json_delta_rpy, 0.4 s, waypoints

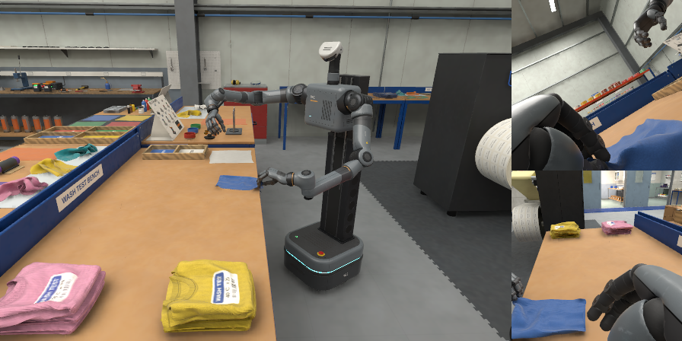R 638 -236 214, -25 57 -78, 86 50 9, 36, tips 17 21 123, 26 73 125, 6 73 125, -15 73 121. L 629 151 33, 39 -62 -68, -51 48 -72, 0, tips 17 -44 121, 24 -56 124, 6 -55 123, -13 -52 121. Base. Camera 1422 1278 606, -52 -78 -35, -83 55 1

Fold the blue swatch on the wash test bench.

{"right": {"position": {"x": 0.4, "y": 0.4, "z": 0.7}, "rotation": {"roll": -0.3, "pitch": -0.4, "yaw": 0.2}, "grip": 0.38, "thumb": {"thumb_x": 0.1, "thumb_y": -0.1, "thumb_z": 0.0}, "index": {"index_x": -0.4, "index_y": 0.1, "index_z": 0.0}, "middle": {"middle_x": 0.0, "middle_y": 0.1, "middle_z": 0.0}, "ring": {"ring_x": 0.3, "ring_y": 0.1, "ring_z": 0.0}}, "left": {"position": {"x": 4.3, "y": -10.5, "z": 39.2}, "rotation": {"roll": 1.2, "pitch": 10.3, "yaw": -2.6}, "thumb": {"thumb_x": 4.0, "thumb_y": -25.0, "thumb_z": -13.0}, "index": {"index_x": -1.0, "index_y": 17.9, "index_z": -8.1}, "middle": {"middle_x": 0.0, "middle_y": 7.6, "middle_z": -3.6}, "ring": {"ring_x": -0.1, "ring_y": 0.5, "ring_z": 0.0}}, "base": {"forward": -0.2, "left": 0.0, "turn_left": 0.0}}
